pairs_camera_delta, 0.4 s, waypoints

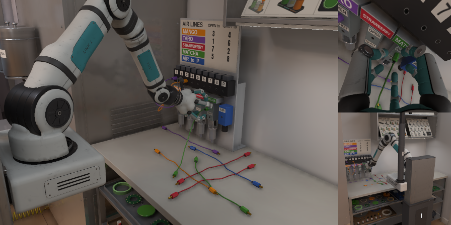R 143 -22 1310, 72 22 65, 46 54 -70, 57, tips 0 -36 146, 35 -12 147, 21 29 147, -22 30 146, -35 -11 146. Base. Camera 594, 0 -95 -32

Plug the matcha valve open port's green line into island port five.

position x=-121 y=+18 z=-85 thumb thumb_x=+0 thumb_y=+0 thumb_z=+0 index index_x=+0 index_y=+0 index_z=+0 middle middle_x=+0 middle_y=+0 middle_z=+0 ring ring_x=+0 ring_y=+0 ring_z=+0 little little_x=+0 little_y=+0 little_z=+1 | base forward=+0 left=+0 turn_left=+0.0
